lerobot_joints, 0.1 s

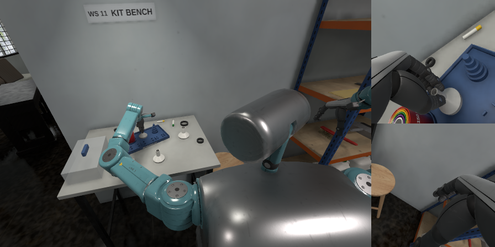R joints 134 89 -62 125 -81 103 -143, 415 -386 223, 0 0 -100, 100 0 0, 96, tips 15 -12 123, 21 106 124, 4 106 125. L joints 100 53 -63 68 58 -71 33, 726 454 60, 5 -2 -100, -94 -34 -4, 5, tips 16 -34 124, 25 -54 126, 7 -56 125. Torso joints 106. Base. Camera -119 222 616, 84 -3 -53, -7 -100 -4
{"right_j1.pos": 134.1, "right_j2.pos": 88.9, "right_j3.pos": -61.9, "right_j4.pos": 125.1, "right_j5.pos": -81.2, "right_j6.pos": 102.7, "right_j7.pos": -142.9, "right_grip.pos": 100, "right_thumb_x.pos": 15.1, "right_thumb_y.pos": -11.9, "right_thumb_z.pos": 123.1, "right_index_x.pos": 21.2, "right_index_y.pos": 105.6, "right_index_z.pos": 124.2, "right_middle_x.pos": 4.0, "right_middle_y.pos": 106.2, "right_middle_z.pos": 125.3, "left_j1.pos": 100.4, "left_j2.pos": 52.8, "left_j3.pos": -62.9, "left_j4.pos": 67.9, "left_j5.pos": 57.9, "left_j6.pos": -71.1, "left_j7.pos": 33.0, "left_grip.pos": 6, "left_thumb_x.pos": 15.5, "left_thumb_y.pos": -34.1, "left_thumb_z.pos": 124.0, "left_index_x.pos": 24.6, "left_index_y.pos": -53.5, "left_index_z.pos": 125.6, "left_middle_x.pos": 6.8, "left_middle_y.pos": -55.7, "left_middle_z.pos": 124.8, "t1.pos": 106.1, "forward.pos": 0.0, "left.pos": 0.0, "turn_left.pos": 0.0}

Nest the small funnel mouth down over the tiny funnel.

{"right_j1.pos": 134.1, "right_j2.pos": 88.9, "right_j3.pos": -61.9, "right_j4.pos": 125.1, "right_j5.pos": -81.2, "right_j6.pos": 102.7, "right_j7.pos": -142.9, "right_grip.pos": 100, "right_thumb_x.pos": 15.0, "right_thumb_y.pos": -11.9, "right_thumb_z.pos": 123.1, "right_index_x.pos": 21.2, "right_index_y.pos": 105.6, "right_index_z.pos": 124.3, "right_middle_x.pos": 4.0, "right_middle_y.pos": 106.1, "right_middle_z.pos": 125.3, "left_j1.pos": 100.4, "left_j2.pos": 52.8, "left_j3.pos": -62.9, "left_j4.pos": 67.9, "left_j5.pos": 57.9, "left_j6.pos": -71.1, "left_j7.pos": 32.9, "left_grip.pos": 11, "left_thumb_x.pos": 15.3, "left_thumb_y.pos": -31.3, "left_thumb_z.pos": 124.4, "left_index_x.pos": 25.0, "left_index_y.pos": -56.5, "left_index_z.pos": 126.0, "left_middle_x.pos": 6.6, "left_middle_y.pos": -58.2, "left_middle_z.pos": 125.0, "t1.pos": 106.1, "forward.pos": 0.1, "left.pos": 0.1, "turn_left.pos": 0.0}
